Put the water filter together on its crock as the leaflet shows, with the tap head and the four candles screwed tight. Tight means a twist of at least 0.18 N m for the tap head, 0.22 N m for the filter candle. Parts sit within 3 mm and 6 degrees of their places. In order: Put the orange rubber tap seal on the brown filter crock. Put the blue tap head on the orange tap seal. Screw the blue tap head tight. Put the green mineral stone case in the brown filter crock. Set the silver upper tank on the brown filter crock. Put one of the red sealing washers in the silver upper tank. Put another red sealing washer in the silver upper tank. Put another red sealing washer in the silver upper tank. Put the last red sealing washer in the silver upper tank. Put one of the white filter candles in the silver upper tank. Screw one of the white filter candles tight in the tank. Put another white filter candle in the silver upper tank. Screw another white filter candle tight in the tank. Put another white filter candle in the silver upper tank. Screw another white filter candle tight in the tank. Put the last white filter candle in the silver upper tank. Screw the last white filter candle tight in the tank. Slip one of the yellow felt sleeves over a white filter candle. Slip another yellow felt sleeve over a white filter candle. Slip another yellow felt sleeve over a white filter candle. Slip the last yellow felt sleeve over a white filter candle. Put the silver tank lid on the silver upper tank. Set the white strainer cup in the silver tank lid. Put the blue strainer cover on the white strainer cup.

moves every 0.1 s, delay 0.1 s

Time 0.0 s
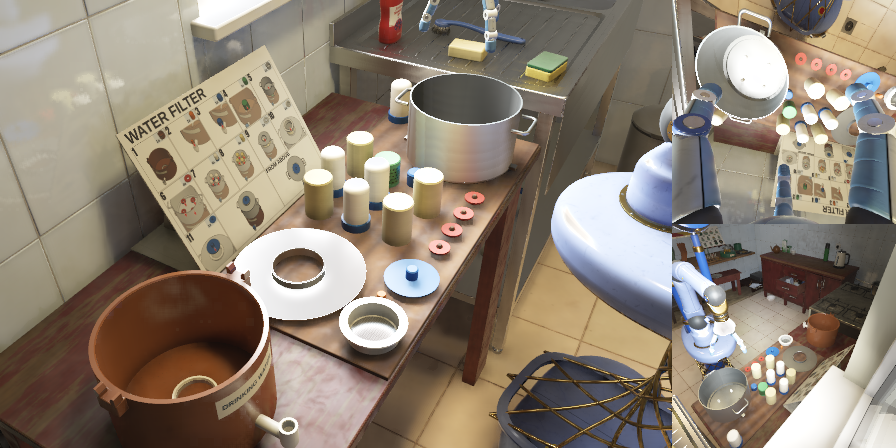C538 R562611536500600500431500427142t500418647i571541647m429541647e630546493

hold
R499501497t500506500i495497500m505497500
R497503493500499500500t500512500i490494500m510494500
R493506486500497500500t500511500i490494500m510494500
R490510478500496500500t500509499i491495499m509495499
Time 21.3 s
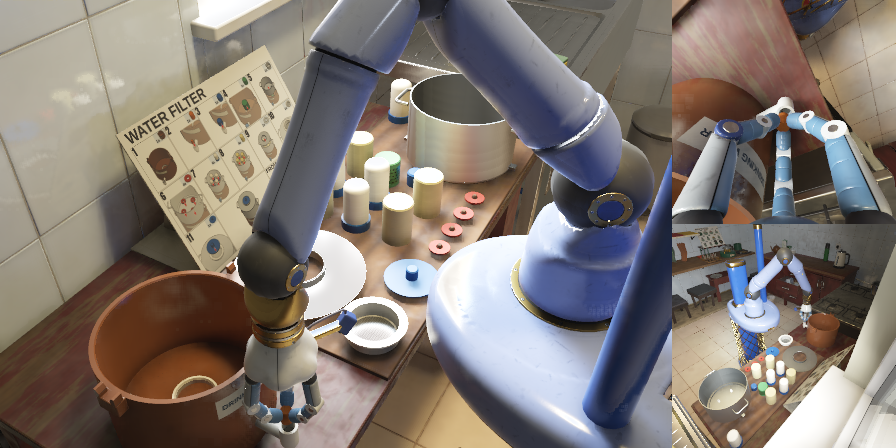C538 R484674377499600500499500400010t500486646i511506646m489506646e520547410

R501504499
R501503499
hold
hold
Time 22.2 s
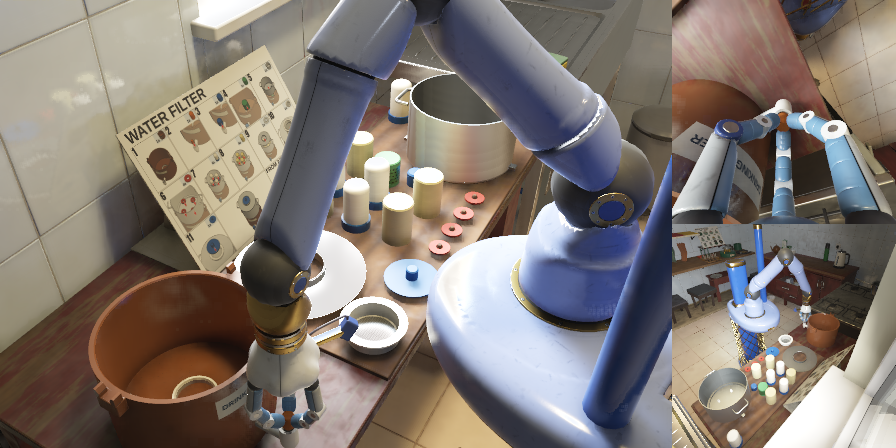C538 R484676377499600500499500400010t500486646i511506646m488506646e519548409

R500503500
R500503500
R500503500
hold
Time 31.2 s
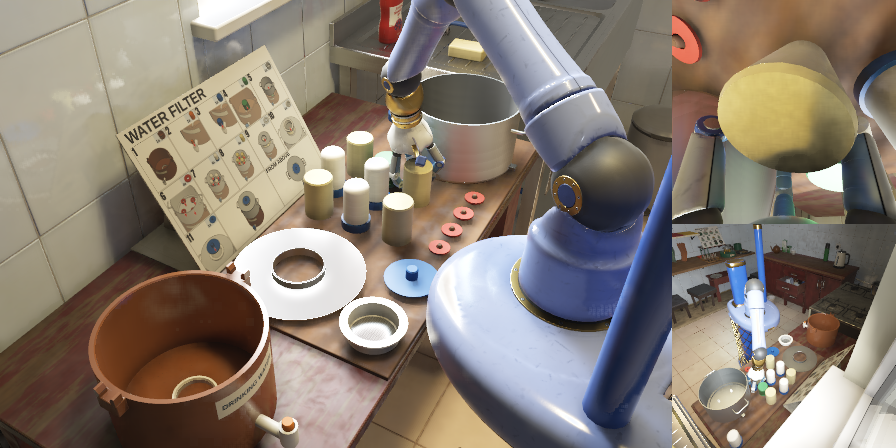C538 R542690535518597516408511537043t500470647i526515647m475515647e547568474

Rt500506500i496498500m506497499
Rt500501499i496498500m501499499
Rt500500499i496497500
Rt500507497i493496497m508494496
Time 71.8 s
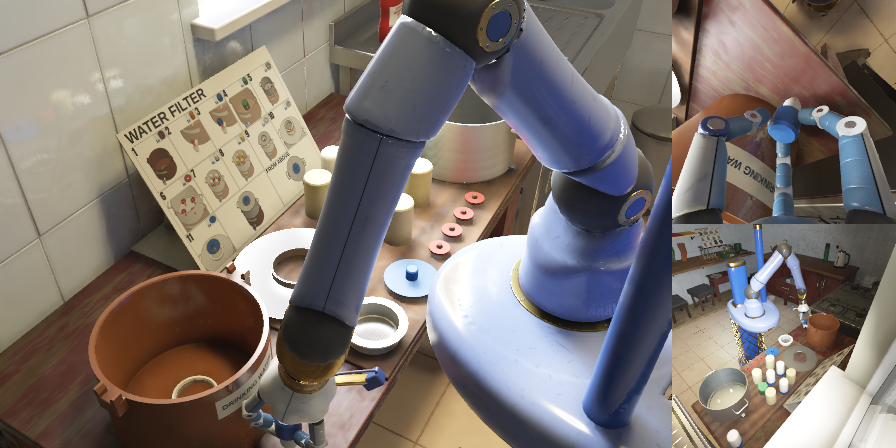C538 R484678377481595524465516408037t500473646i523513645m477513646e527546382

R501499500500484501500
R501500500500483500500
R501500501500483500500
R500499502500484500500i499500500
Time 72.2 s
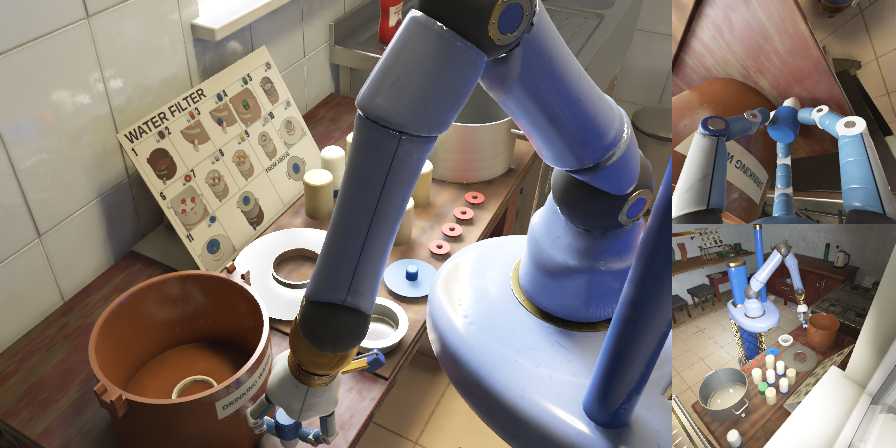C538 R484678377475595518489516402037t500473646i523513645m477513646e529545382

R500499501500484500500
R499499501500484500500
R500500501500484500500
R500500501500483500500
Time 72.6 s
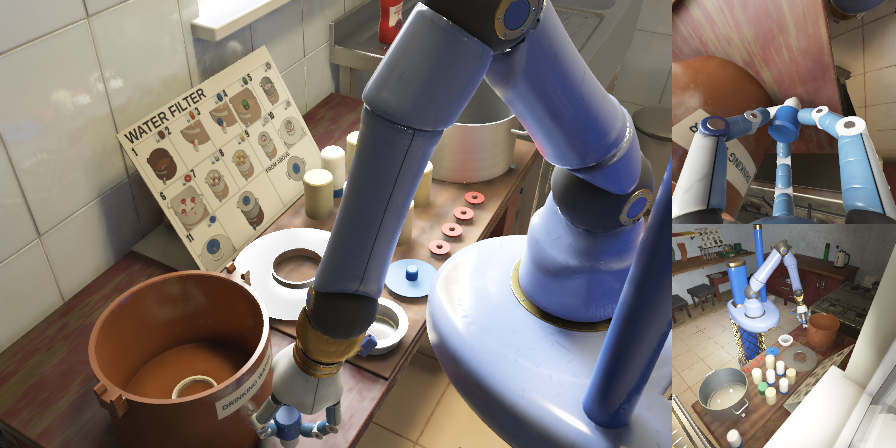C538 R484678377471595512514516402037t500473646i523514645m477513646e530543382

R500499500500483500500
R501500501500484500500e499498507
R501500501499484500500i500498500e492498522
R499499501499485500500i500499500m499500500e491498525
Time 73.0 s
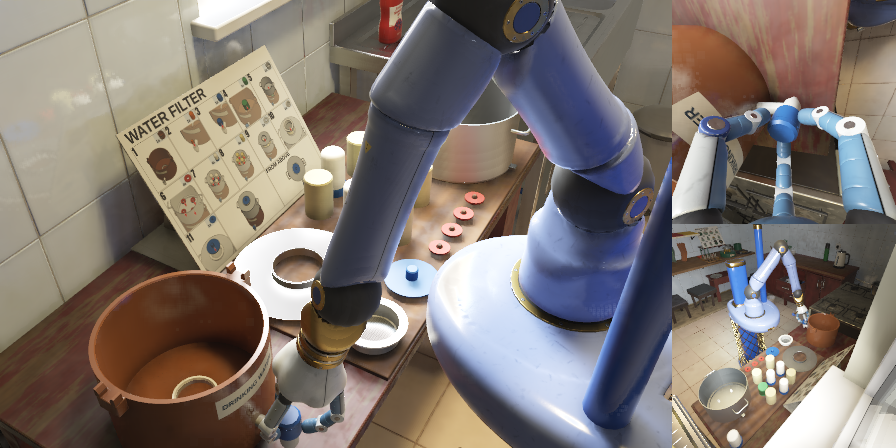C538 R484678377470595504538516409037t500473646i523514646m477513646e531543381

R500499500500488500500e493499521
R500500500500492500500e496500514
Ri500501500e498500507
Rt500499500i501501501m499501500
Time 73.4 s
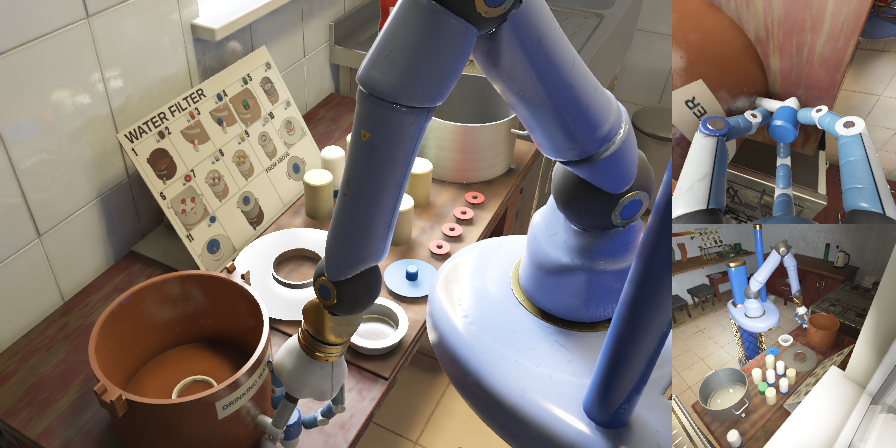C538 R484678377469595498554516417038t500473646i523513646m476513646e528542390

R500499500
Rt500498500i502501501m500501500
Rt500504500i496498500m504498500
hold
Rm504498500
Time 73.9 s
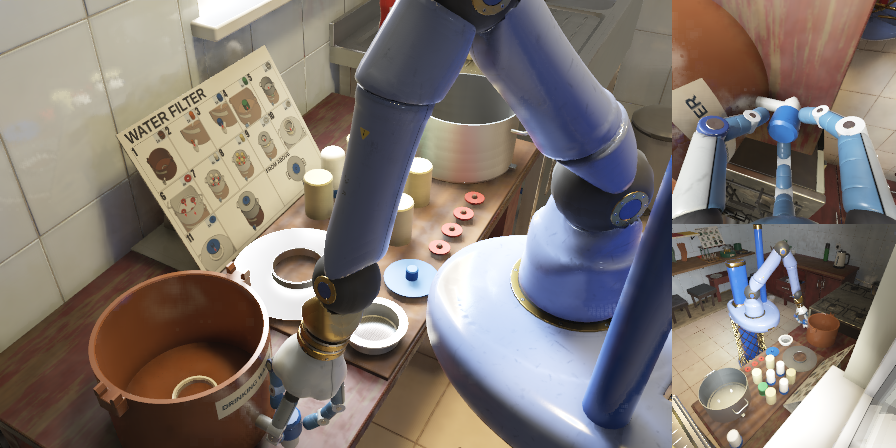C538 R484678377470595498554516418039t500473646i523514647m476514646e528542390

Rt500499500i499499500m501500500
Rt500505498i493496497m507496497
Rt500510496i487492494m513493494
Rt500513495i483490492m516490492
hold
R500499500500502501500
R500499500500506501500i485492493m515491493e503500492
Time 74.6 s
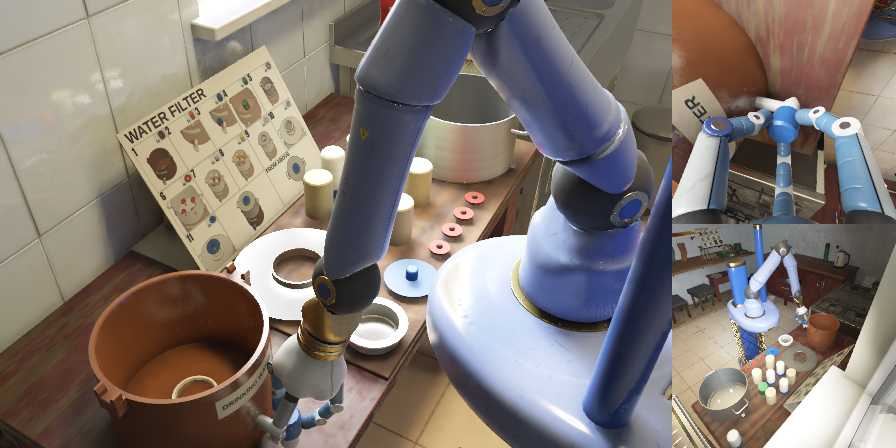C538 R484678377470595498554515418031t500477646i520512646m479512646e528542390

R500499500500510500500
R500499500500514500500
R500500500500516500500
R499499499500517501500
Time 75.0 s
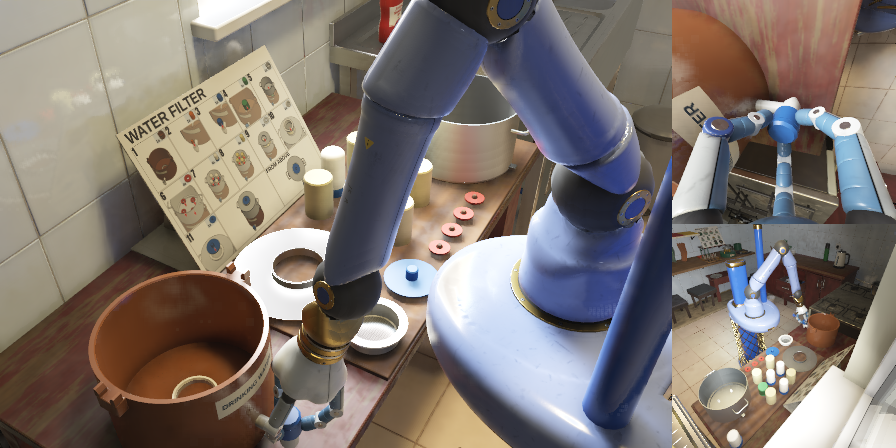C538 R484678377470595502542515411031t500477646i520512646m479513646e531543384

R499499499501517501500t500506497i490494495m511493495e499501497
R499499499501516500500m510493495e494501508
R499500499500516499500t500508497i487494495m511492495e494501507
R500500499500517500500t500510496i485493494m513491494e496502504
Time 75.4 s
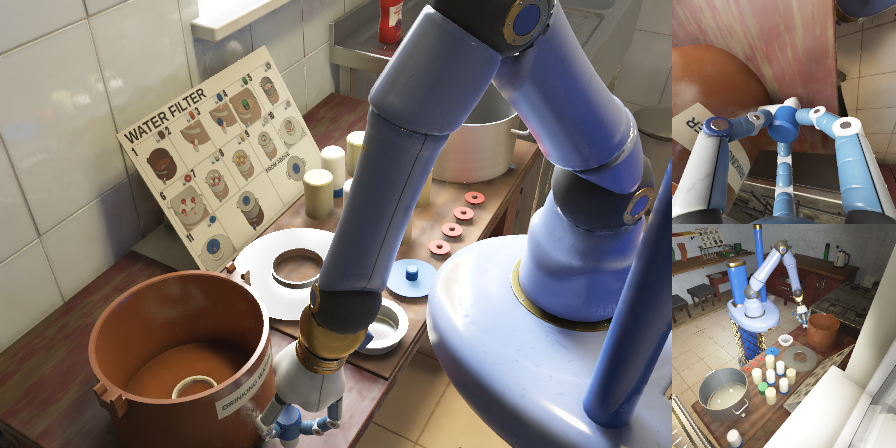C538 R484678377471595510518516403032t500477646i521512646m479513646e531543380

R500499500500517500500t500511496i484492493m514490493e496502501
R499500500500517500500e496502500
R499500500500516501500m515490492e496503499
R499500500500516501500e497504499
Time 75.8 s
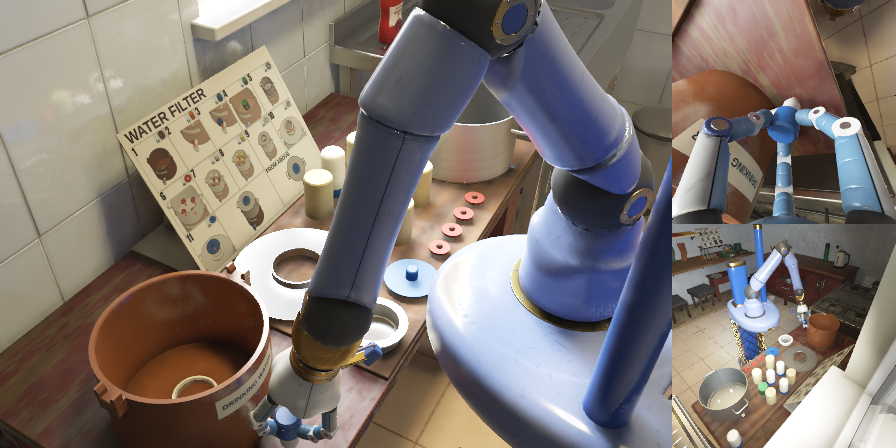C538 R484678377475595517493516402031t500477646i520512646m479512646e529545381

R499500500500517500500
R499500500500517500500
R499500500500517500500
R499500500501516500500
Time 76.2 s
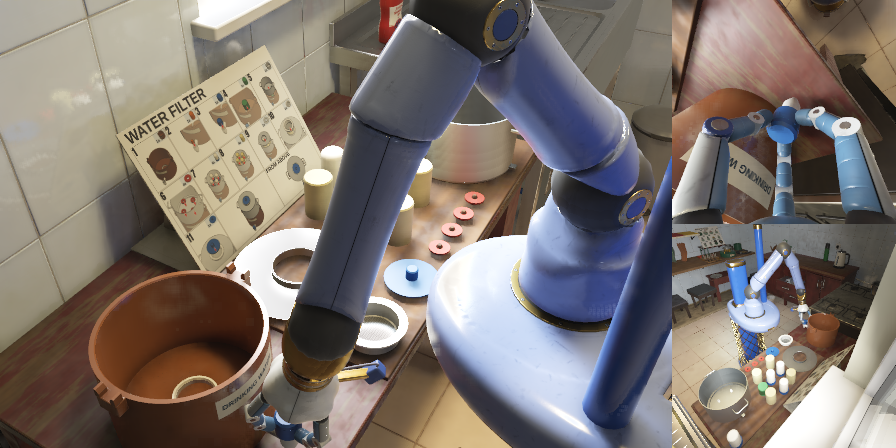C538 R484679377480595523468516406031t500477646i520511646m479512646e528546381

R499500500501516501500
R499500501500516501500
R499500501500515500500
R499500500500512500500
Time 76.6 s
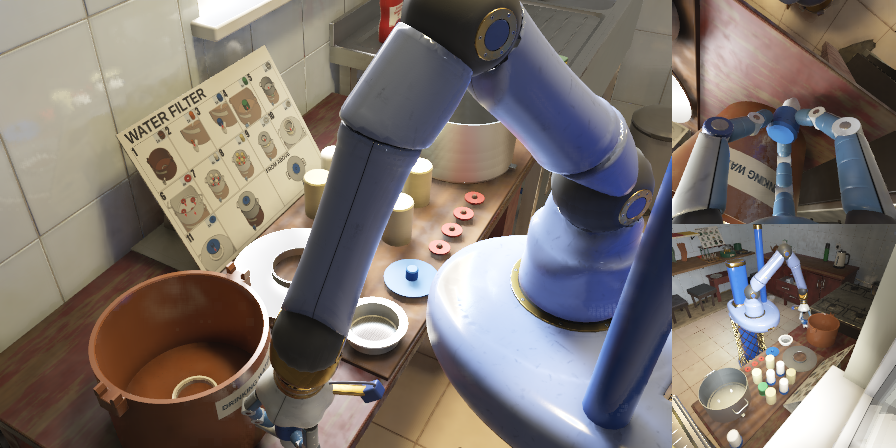C538 R484679376486595528446516417031t500477646i520511646m479512646e526548380

R499500500500508501500
hold
Rt500512495i485494494m514490493
R499500501501500500500
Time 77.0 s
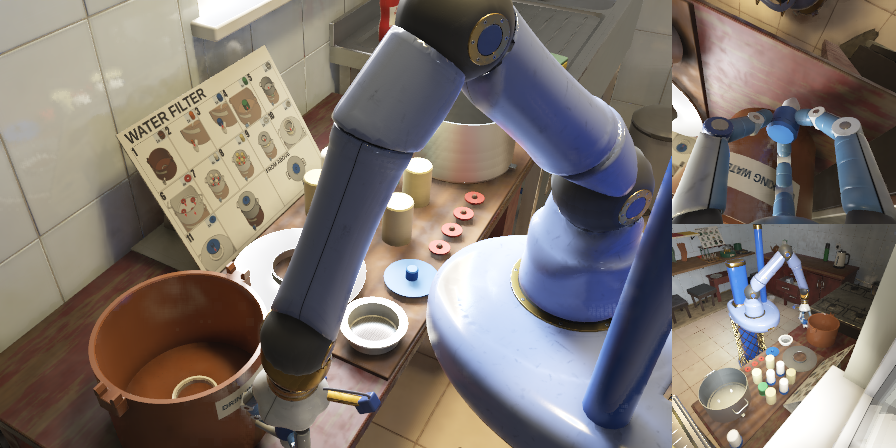C538 R484679376489595529436516425031t500477646i520511646m479512646e525549380

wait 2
Rt500506498i492497497m507495497
Rt500501500i500499500m501500500
Rt500499500i501500500m499500500
Rt500498500i501501500m499501500
Rt500498500i501501500m498501500
R500500500
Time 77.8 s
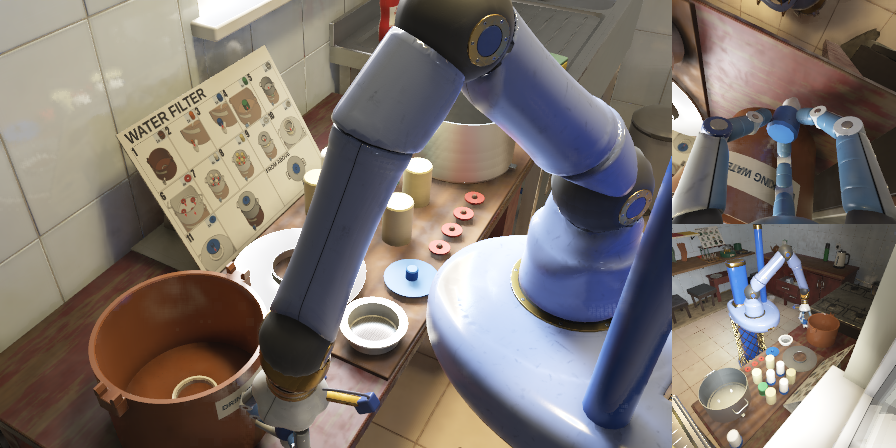C538 R484679376490595529436516425035t500474646i522512646m478513646e525549380

Rm499500500
Ri500501500
R500500500500498500500
R500500501500494500500
R501500501500489500500
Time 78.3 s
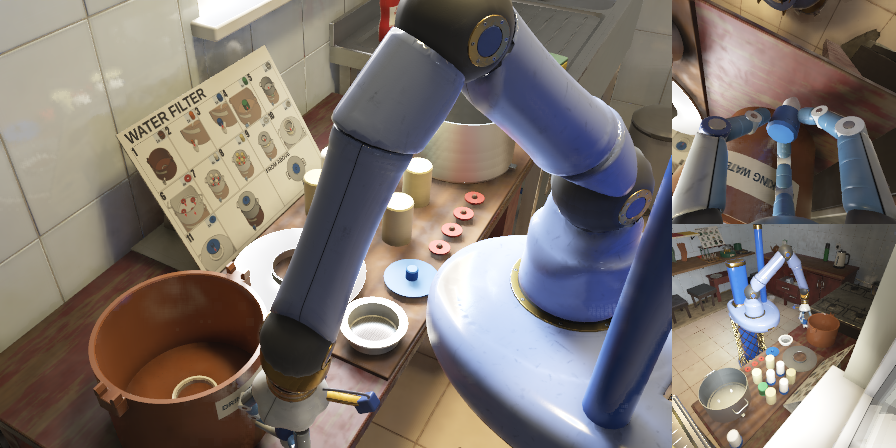C538 R484679376489595529438516423037t500474647i523513646m477514646e525549380

R502499500500486500500
R501499500500484500500i500499500
R501500501500483500500t500499500
R501500501499484500500i501500500m499500500
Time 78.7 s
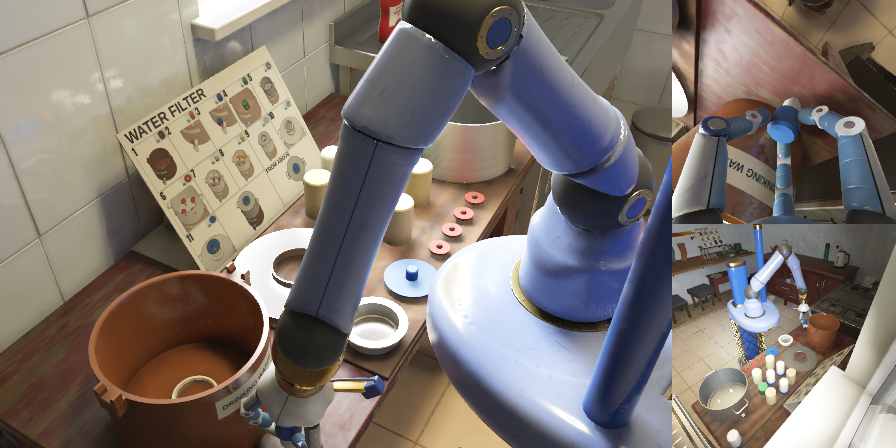C538 R484679377483595526456516412038t500474647i523514646m477514646e526547380

R501499500499484500500t500499500
R501499500500483500500
R500499500500483500500
R500500501500484500500t500499500m500501500
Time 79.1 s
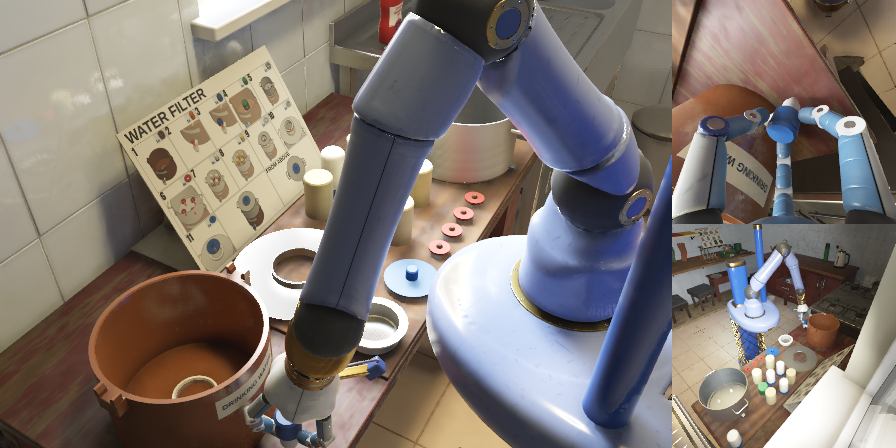C538 R484678376477595520480516403039t500472647i524514646m476514646e528546381

R500500502500484500500
R501499501500484500500
R501499501500484500500
R501499501500484500500m499500500
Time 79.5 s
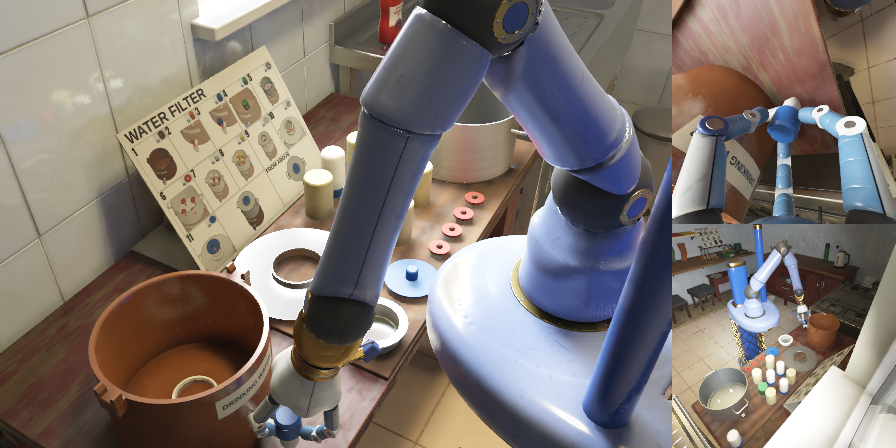C538 R484678377473595514505516401040t500472647i524514646m476514646e530544381

R500500501500484500500
R500500501500483501500
R502502501500483500500e516504466
R502501501500484499500e520509457
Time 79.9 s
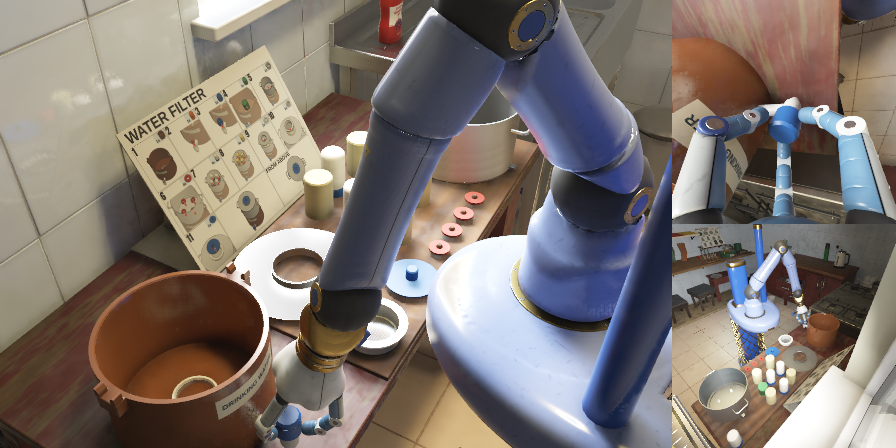C538 R484679377470595507530516406041t500472647i524514646m475514646e532544378

R499498501500484501500e516510465
R499498501500485501500e509507480
R498499501500488501500e503504491
R499499501500492500500e501502496
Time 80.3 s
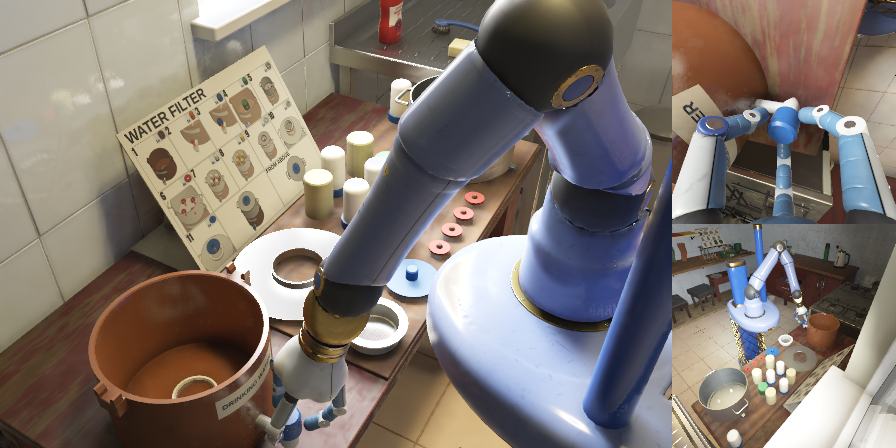C538 R484679377469595499551516415041t500472647i524514646m475514646e539547364

Re500501498
hold
hold
Rt500503500i499499500m502499500
Rt500505500i497498500m504498500
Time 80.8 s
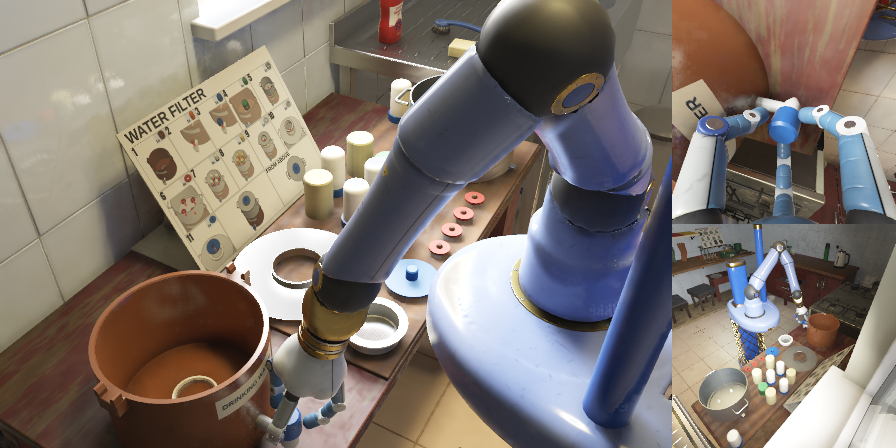C538 R484678378469595498555516418041t500472647i524514646m475514646e539548363

Rt500505500
Rt500505500i497498500m504498500
Rt500502500i501501500m499500500
Rt500504498i494497498m507496497
Rt500509496i488493495m513492494
Rt500513494i483490492m518490491
Ri484491493m517490492
